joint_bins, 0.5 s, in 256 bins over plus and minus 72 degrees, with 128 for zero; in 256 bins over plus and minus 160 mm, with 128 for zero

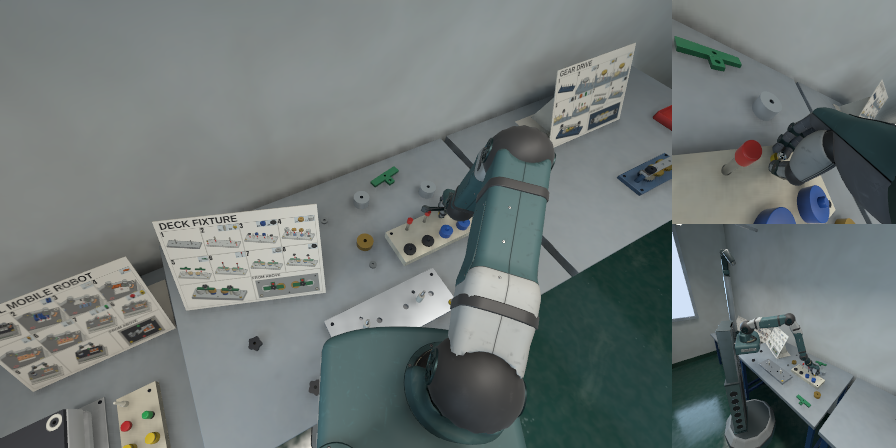R joints 18 70 93 -23 0, 631 -168 45, 5 -2 -100, 95 -30 5, 10, tips 16 34 124, 24 59 125, 7 60 124. Torso joints 860. Base. Head 2 58. Camera 8 176 947, 53 2 -85, 3 -100 0

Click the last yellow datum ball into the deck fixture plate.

127 113 143 128 128 0 128 131 127 128 126 128 127 126 128 128 128 128 128 128 128
